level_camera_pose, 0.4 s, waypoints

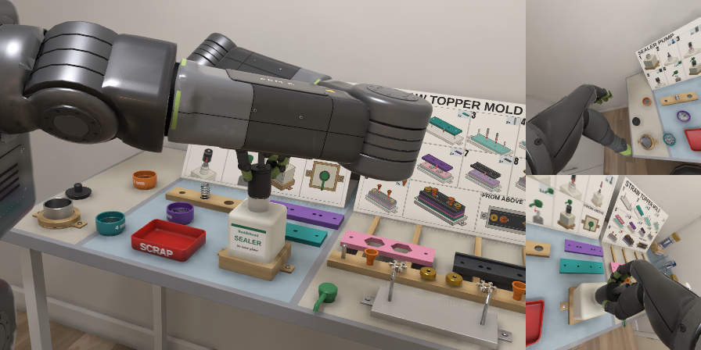R 12 336 880, 0 100 0, 83 0 56, 32, tips 15 23 124, 24 70 126, 6 70 125, -10 40 59, -21 39 53. L -312 45 1027, 0 100 0, -2 0 -100, 96, tips 15 12 123, 21 -106 124, 4 -106 125, -13 -107 122, -28 -104 102. Camera 516, 2 36 93, 100 -5 0
R503584470500600500583500556032t500500500i500500500m500500500r500500500l500500500 L422511507500600500498500400096t500500500i500500500m500500500r500500500l500500500

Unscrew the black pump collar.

R503584470500600500577500564017t504536486i497479494m499481493r499502498l500501499
